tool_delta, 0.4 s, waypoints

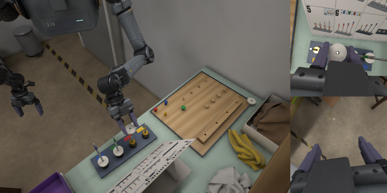R -626 801 555, 2 97 -25, -100 0 -7, 94. L -79 691 396, 37 79 -49, -80 0 -60, 47. Base. Camera 1632, -2 77 64, 100 2 0

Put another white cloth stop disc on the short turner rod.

R500500500 L496499505500500500490 B500500500
